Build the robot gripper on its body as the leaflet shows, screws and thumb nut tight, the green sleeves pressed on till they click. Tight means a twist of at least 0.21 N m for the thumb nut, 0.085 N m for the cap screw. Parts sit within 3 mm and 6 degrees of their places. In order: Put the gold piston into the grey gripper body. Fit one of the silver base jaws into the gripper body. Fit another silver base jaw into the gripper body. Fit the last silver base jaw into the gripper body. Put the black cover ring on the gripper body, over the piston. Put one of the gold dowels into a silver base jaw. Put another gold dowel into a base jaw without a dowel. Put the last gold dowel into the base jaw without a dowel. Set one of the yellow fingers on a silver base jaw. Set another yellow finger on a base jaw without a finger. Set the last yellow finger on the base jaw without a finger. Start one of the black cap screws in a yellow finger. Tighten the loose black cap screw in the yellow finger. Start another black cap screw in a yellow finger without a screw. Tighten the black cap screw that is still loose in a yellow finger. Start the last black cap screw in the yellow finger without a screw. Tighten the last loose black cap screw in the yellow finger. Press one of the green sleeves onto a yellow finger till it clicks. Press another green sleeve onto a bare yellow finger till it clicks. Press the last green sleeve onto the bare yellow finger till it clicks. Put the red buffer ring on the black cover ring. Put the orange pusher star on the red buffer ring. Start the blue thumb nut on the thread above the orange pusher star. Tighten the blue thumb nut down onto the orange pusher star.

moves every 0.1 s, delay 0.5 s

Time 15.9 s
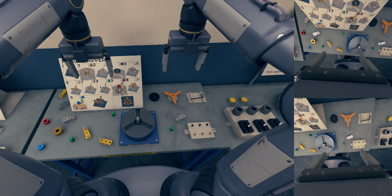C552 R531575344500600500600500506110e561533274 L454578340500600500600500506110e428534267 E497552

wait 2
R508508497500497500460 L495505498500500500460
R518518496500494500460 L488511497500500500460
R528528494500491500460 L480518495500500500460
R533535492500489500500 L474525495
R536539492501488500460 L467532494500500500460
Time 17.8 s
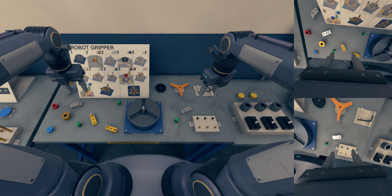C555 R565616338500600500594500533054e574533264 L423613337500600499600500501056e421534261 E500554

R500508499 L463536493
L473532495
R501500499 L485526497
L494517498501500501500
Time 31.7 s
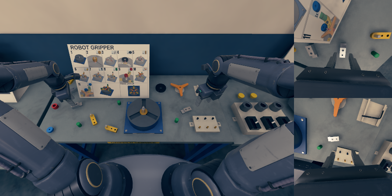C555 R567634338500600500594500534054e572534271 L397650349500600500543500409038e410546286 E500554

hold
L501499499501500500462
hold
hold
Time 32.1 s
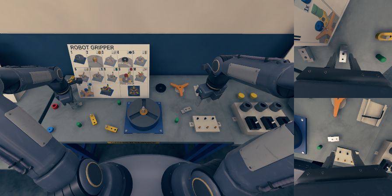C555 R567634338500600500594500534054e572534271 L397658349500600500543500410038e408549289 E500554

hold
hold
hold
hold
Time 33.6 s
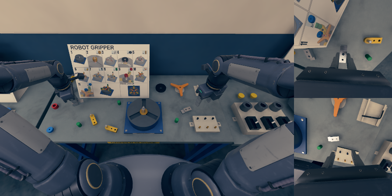C555 R567634338500600500594500534054e572534271 L406646346500600500543500410021e413543282 E500554

L555493484
L554493484500499499500
L555494484500498499500
L555494484
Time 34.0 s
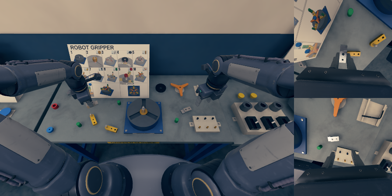C555 R567634338500600500594500534054e572534271 L429642340500600500545500411021e418538277 E500554

L554493485
L552494485499498499500
L542501487
L528508491
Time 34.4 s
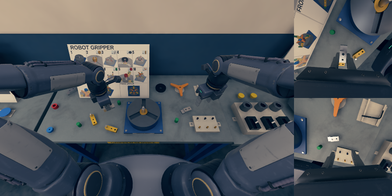C555 R567634338500600500594500534054e572534271 L452640334500600501547501412021e423536276 E500554

L514509495
L504506498
hold
hold
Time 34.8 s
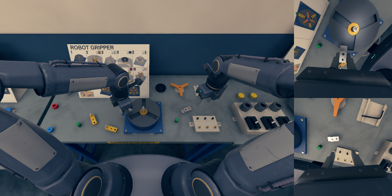C555 R567634338500600500594500534054e572534271 L475637328500600500550500413021e429536281 E500554

hold
hold
hold
hold
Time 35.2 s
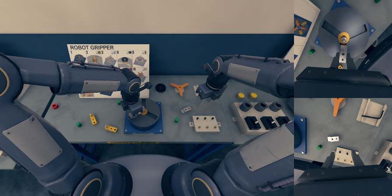C555 R567634338500600500594500534054e572534271 L483641326500600500550500413021e433536285 E500554

L499499499
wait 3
L500501500
L500503500
L499503499
L499502499
L500502499
L500502499
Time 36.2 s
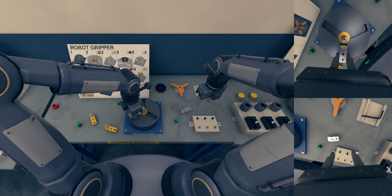C555 R567634338500600500594500534054e572534271 L483641326500600500550500413021e433537285 E500554

L500503499
L499503499
L499504499
L500504499
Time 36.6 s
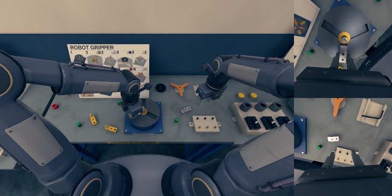C555 R567634338500600500594500534054e572534271 L482642326500600500550500414021e434537286 E500554

L500503499
hold
hold
hold
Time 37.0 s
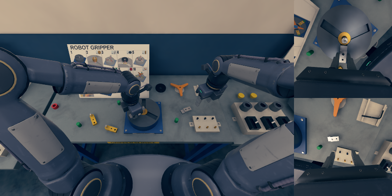C555 R567634338500600500594500534054e572534271 L483644326500600500550500413021e434537287 E500554

L500500499501500500510
L500500499501500500509
L500500499500500500500
hold
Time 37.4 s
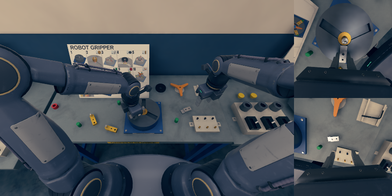C555 R567634338500600500594500534054e572534271 L483646326500600500550500413021e435538288 E500554

R495500501 L498492499
R486500504 L496478500
R478508507 L485473506500499500508
R473524510 L467482514500498500500
R476533509 L454493521500497500500
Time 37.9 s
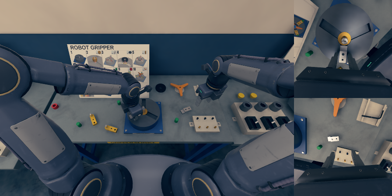C555 R567634338500600500594500534054e572534271 L483646326500600500550500413031e435537288 E500554

R485532505 L450498522500497500500
R494524501 L449499522500497501500
R499512499e493502509 L449499521500497501500
R500505499 L448499523
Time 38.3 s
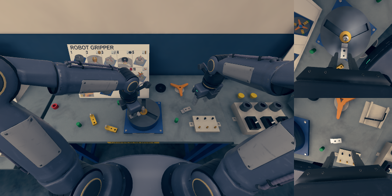C555 R562635340500600500594500534054e570534275 L480639327500600500550500414030e431536284 E500554

L449499522501497500500
L450500522501497500500
L450500522500497500500
L450500522500497501500
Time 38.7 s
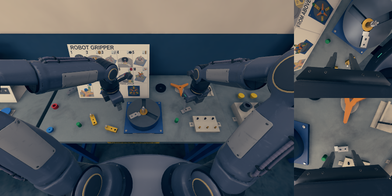C555 R555648342500600500594500534054e565536286 L460637336500600500554500416038e425537279 E500554

L449500522500497501500
L450499522501497500500
L449499523501497500500
L450499522500497501500
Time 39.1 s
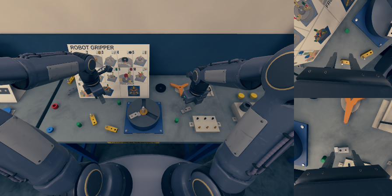C555 R555650342500600500594500534054e563536287 L438637346501600500558500418038e420538280 E500554

L451500522500497501500
L451500524501497500500
L451499526501497500500
L460505526
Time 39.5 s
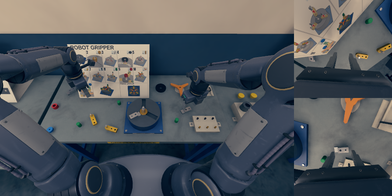C555 R555650342500600500594500534054e564536286 L416637356501600500561500421038e416542286 E500554

L475515522500498501500
L487524516
L496526507
L499522502
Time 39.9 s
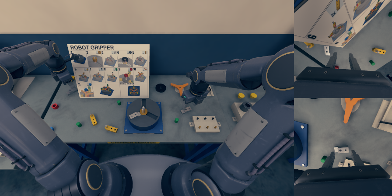C555 R555650342500600500594500534054e564536286 L395637366501600500564500423038e411550294 E500554

L501512499
L501504499
L501500499
hold
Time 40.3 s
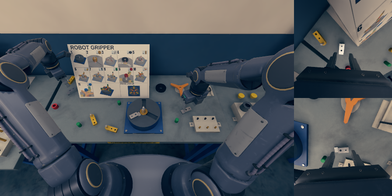C555 R555650342500600500594500534054e564536286 L382643375501600500567499425038e407561304 E500554

hold
hold
hold
L502498499
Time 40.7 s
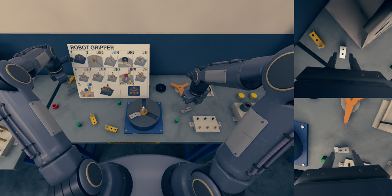C555 R555650342500600500594500534054e564536286 L382650376500600500566500425038e406563306 E500554

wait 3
R501509499
R501519499
R501521499
R501517499
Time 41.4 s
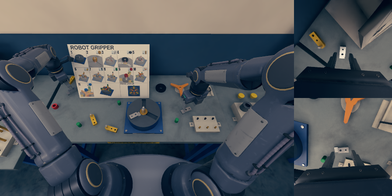C555 R555650342500600500594500534054e564536286 L382649376500600500566500425038e406563306 E500554

R501509499
hold
hold
R500499499500500500460
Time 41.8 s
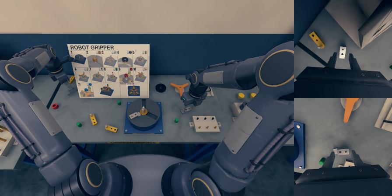C555 R555655342500600500594500534054e563538289 L382650376500600500566500425038e406563306 E500554

R500499499500500500460
R500500499500500500460
R501500499500500500460
R501500499500499500490
R501500499500500500490
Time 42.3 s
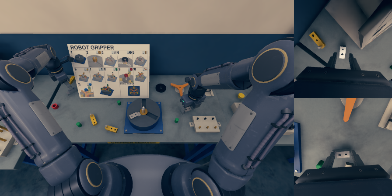C555 R555658342500600500594500534054e562539292 L382650376500600500566500425038e406563306 E500554

R501500499500500500490
hold
hold
hold
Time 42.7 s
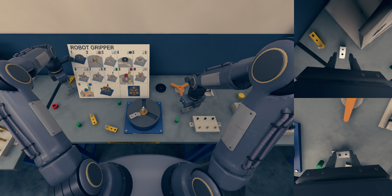C555 R555658342500600500594500535041e562539293 L382650376500600500566500425038e406563306 E500554

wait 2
R499486498500501500500
R496472497500503500500
R484465494501508500500
R472466490500514500500
R461474486500520500500
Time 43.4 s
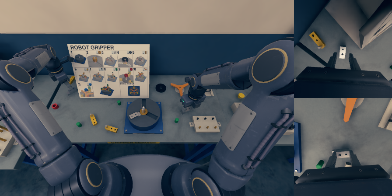C555 R555658342500600500594500535041e562539293 L383650376500600500566500425038e406563306 E500554

R455482484500523500500
R454487483500524501500
R454488483500524501500
R454488483500524501500
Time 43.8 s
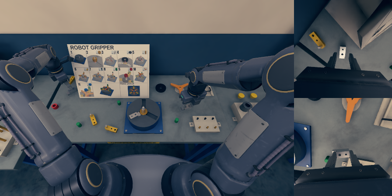C555 R551647341500600501596500527041e563536285 L382649376500600500566500425038e406563306 E500554

R455488483500524500500
R455490484500524500500
R459494485500522501500
R472506489500515501500
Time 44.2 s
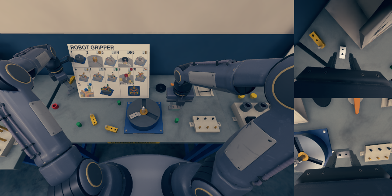C555 R532640334500600500600500493041e558533278 L383650376500600500566500425038e406563306 E500554

R488515495500507501500
R497514498
R500506499
R501501499
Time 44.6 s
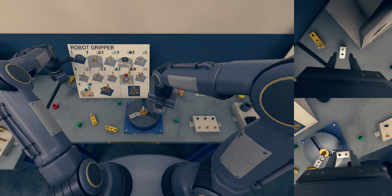C555 R512636327501600500592499460041e549531275 L383650376500600500567500425038e406563306 E500554

R501500499
R501500499
R501500499
hold
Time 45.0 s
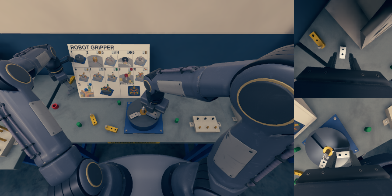C555 R507640325500600500587500451041e543532276 L383650376500600500566500425038e406563306 E500554

hold
hold
R501500499500501500500
R501502499
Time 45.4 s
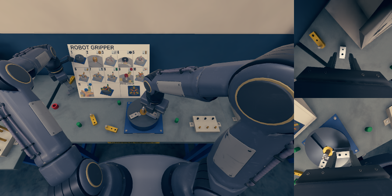C555 R507641325500600500587500451041e542532276 L383650376500600500566500425038e406563306 E500554

R501503499
R501503500
R501502500
R501502499
R501502499
R501503499
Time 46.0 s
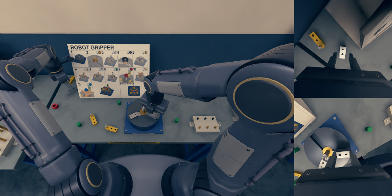C555 R507642325500600500587500450041e542532277 L383650376500600500566500425038e406563306 E500554

R501504499
R501504499
R501503499
hold
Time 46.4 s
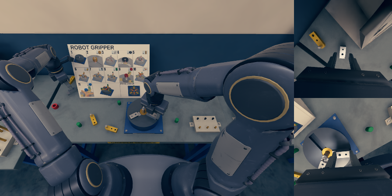C555 R507643326500600500587500450041e541533277 L383650376500600500566500425038e406563306 E500554

hold
hold
R501500499500500500510
R501500499500500500509
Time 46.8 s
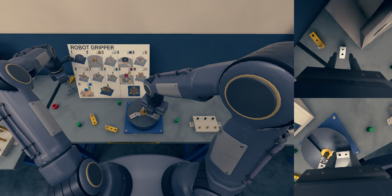C555 R507645326500600500587500450041e540533278 L383650376500600500566500425038e406563306 E500554

hold
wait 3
R503492499
R507479500
R518473503500500500535
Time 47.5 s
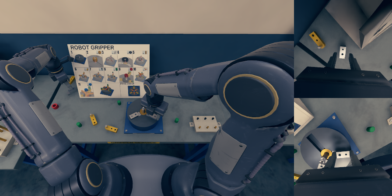C555 R507646326500600500587500450049e540533279 L383650376500600500566500425038e406563306 E500554

R535477506
R547485508
R551490509
R552492509
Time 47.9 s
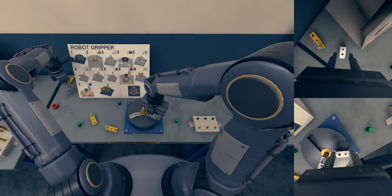C555 R508644326500600500587500450050e541533278 L383650376500600500566500425038e407563306 E500554

R553493509
R552494508
R553493509
R552493510
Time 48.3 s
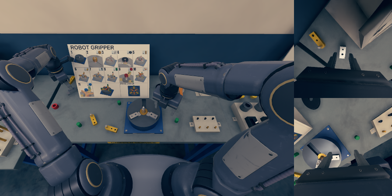C555 R522635329500600500587500450078e552531273 L383650376500600500566500425038e406563306 E500554

R552493510
R544498508 L500504499
R533506505e499501507 L499514499
R519510502e495501509 L499520499
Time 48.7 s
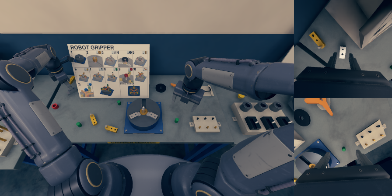C555 R544632333500600500587500450085e563531270 L382650376500600500566500425038e406563306 E500554

R507508501 L499519499
L500512499
R500501499 L500505499
R500500498
